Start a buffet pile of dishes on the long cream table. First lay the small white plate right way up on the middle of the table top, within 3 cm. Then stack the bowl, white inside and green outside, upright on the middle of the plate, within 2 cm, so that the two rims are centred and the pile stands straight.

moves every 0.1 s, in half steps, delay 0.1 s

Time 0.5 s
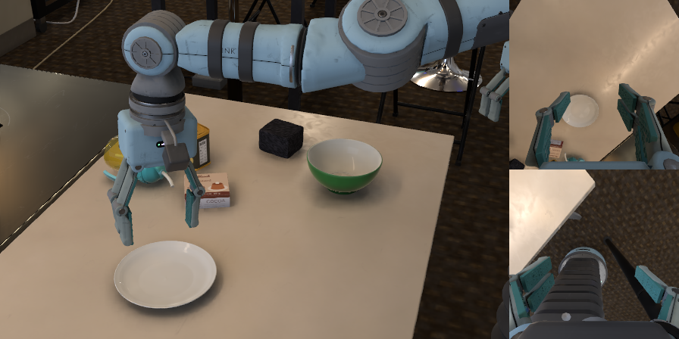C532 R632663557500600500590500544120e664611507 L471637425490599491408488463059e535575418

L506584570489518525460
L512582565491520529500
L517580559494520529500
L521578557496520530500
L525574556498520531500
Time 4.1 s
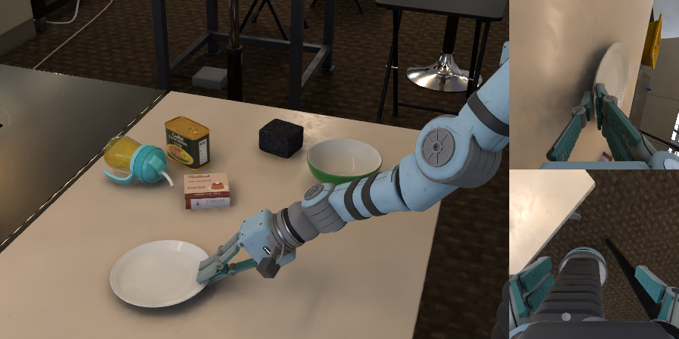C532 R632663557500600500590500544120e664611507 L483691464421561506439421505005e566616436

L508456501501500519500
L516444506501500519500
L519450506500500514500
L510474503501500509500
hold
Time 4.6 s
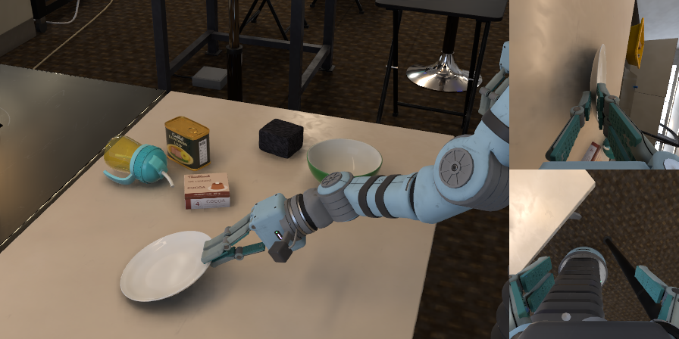C532 R632663557500600499590500544120e664611507 L487680465415552505448415504010e571618426

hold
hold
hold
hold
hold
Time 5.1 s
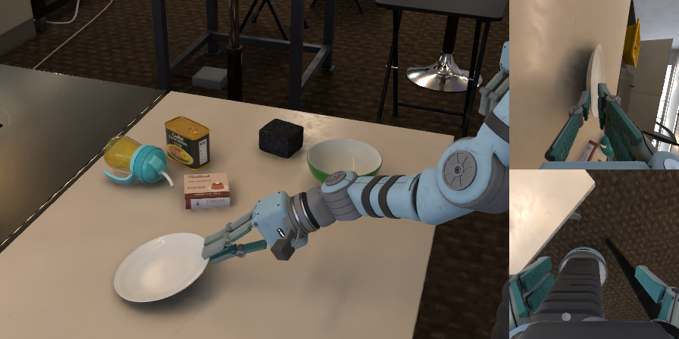C532 R632663557500600499590500544120e664611507 L486680465414551506449414504012e571618426

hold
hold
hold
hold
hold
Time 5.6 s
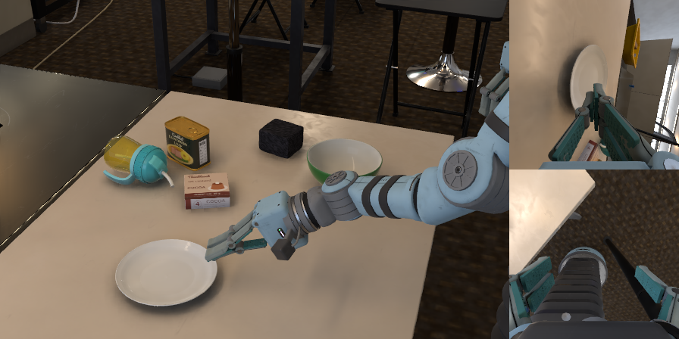C532 R632663557500600500590500544120e664611507 L486680465414551506450414504000e571618426

L504500499499500498519
L518504497499500491500
L531508495498500484500
L532514497500500483500
L523520498500500486500
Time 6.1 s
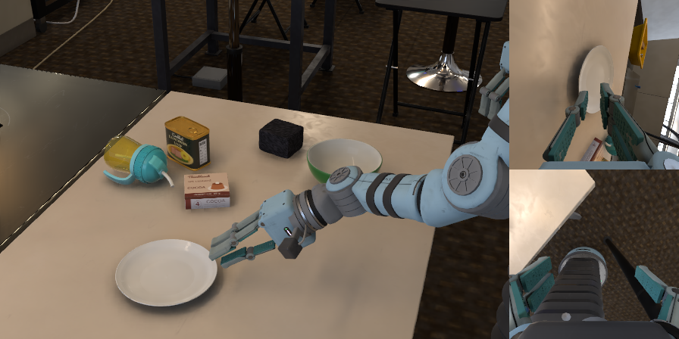C532 R632663557500600499590500544120e664611507 L491681465419558505442419504019e573618422

L500534500
L475544503499502496500
L465538503
L464524501
L470512502
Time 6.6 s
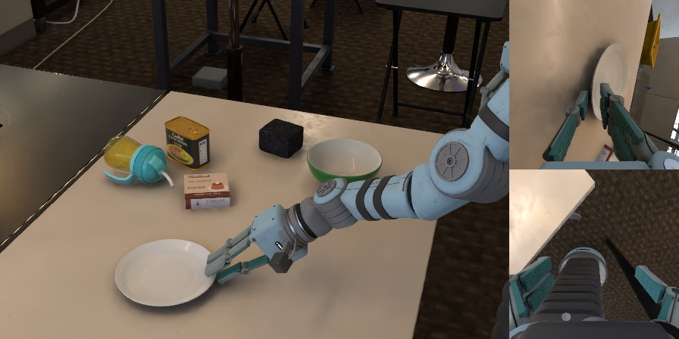C532 R632663557500600500590500544120e664611507 L486690465421561506439421505019e568617433

L477504502
hold
hold
hold
L496500501
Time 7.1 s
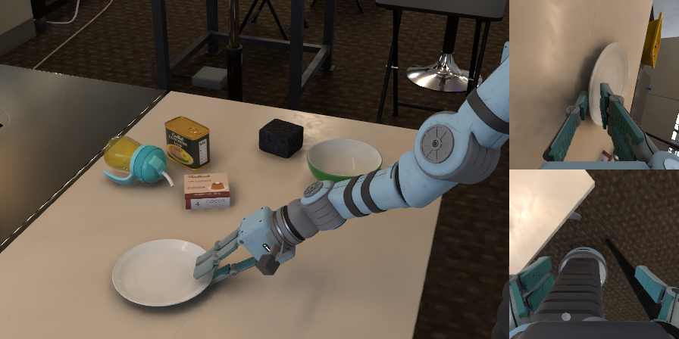C532 R632663557500600500590501544120e664611507 L483691465421561506439421505019e566615437

L493500500
L494500499500500500481
L497500500
hold
hold
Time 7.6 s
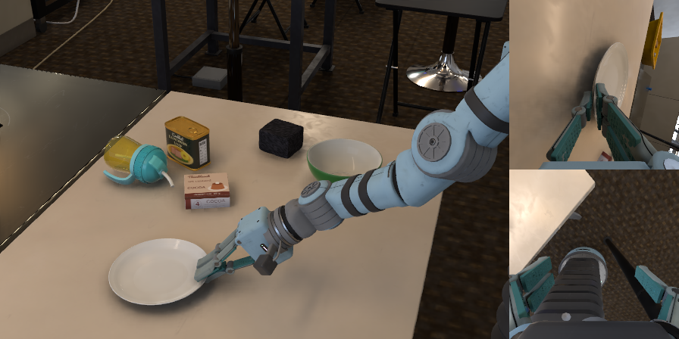C532 R632663557500600500590500544120e664611507 L482691465421562506439421505006e565615438

hold
hold
L502490499501500504500
L502472499502500513500
L507456503501500519500
L516444506501500519500
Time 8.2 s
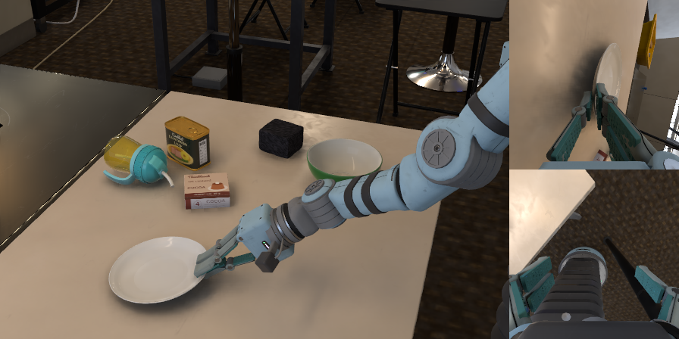C532 R632663557500600499590500544120e664611507 L482687465419558506442418505006e567616435

L519452506502500516500
L511474505
L501492502
hold
hold
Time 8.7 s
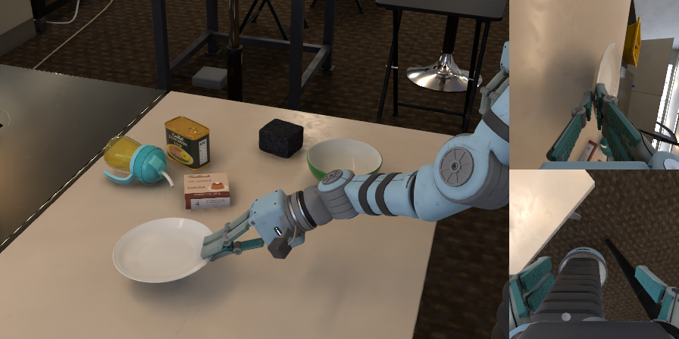C532 R632663557500600500590500544120e664611507 L485680466414551506449414504005e571618427

hold
hold
L503494500
hold
hold
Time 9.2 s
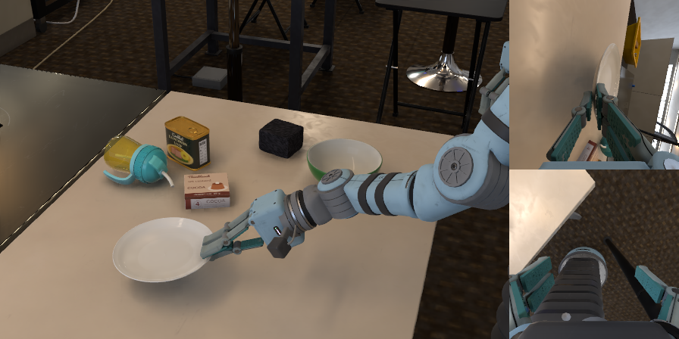C532 R632663557500600500590500544120e664611507 L485680466414551506449414504005e571618427

hold
L533496511500508503500
L566498524500516503500
L581514528501520502500
L570534526501520502500
L546544519501516502500
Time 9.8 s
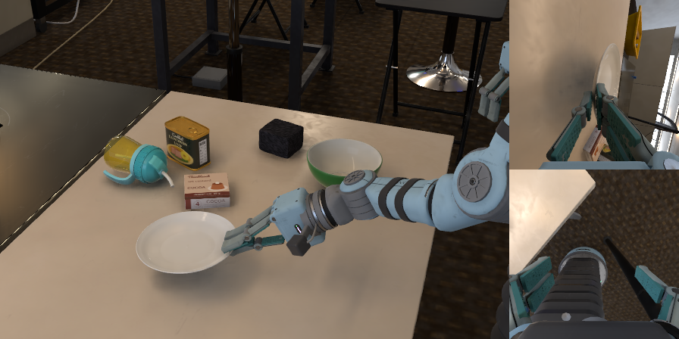C532 R632663557500600499590500544120e664611507 L496681470415551514450414509005e577620422

L523544511500510500500
L509534506
R500500500 L504522502
L503510500
hold
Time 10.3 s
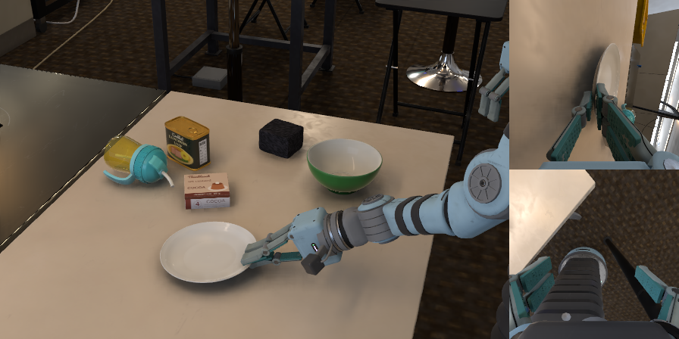C532 R632663557500600500590500544120e664611507 L502690474416550521451414513005e581622427

hold
hold
L500498500500500500514
L500498500500500500513
hold
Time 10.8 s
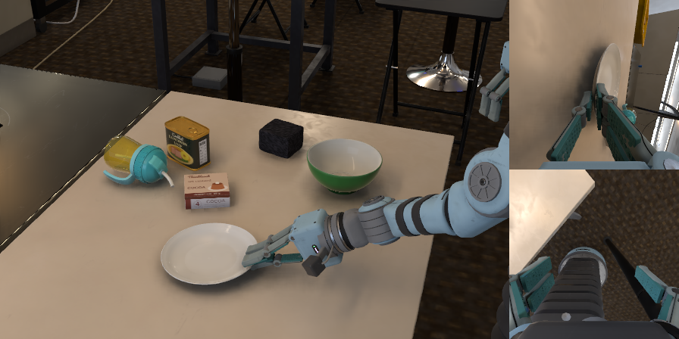C532 R632663557500600500590500544120e664611507 L502691473416551521451414513006e581622428

hold
L502500499500500497500
L500500497496498483500
L502498496492500471500
L518496494494502470500
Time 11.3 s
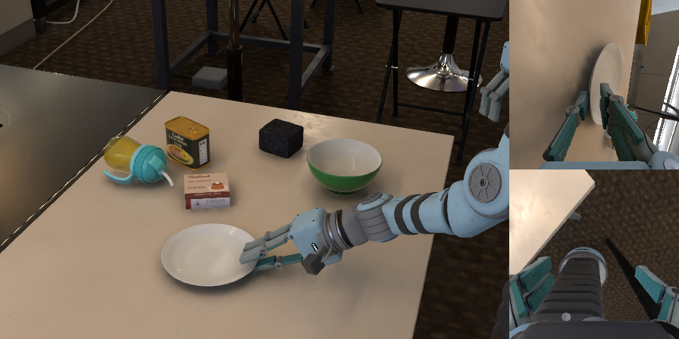C532 R632663557500600499590500544120e664611507 L502690473419555520447416513019e580622426

L535490494494504475500
L548470505490512480500
L552448522488524484500
L556442537490532485500
L555450547491532487517
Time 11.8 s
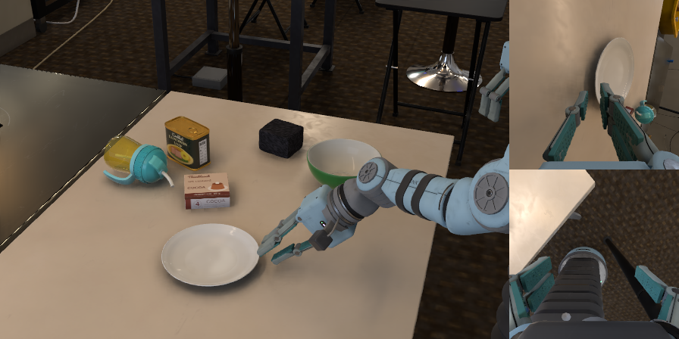C532 R632663557500600499590500544120e664611507 L512684474434572521432431525019e579620415

L558456554490532485500
L559462559490532485500
L562466566490532485500
L565472567490532485500
L565476567490532485500
